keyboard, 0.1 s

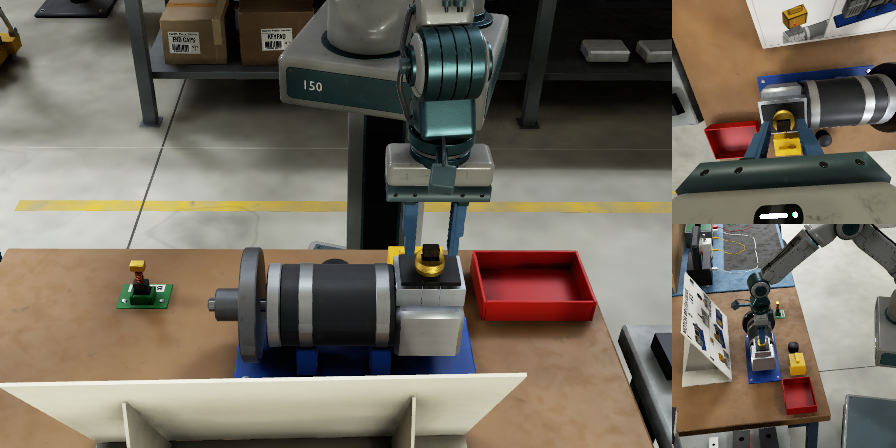R 111 560 719, 0 100 0, -100 0 1, 38. Camera 741, 0 60 80, 100 0 0

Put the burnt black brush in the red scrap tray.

> f1
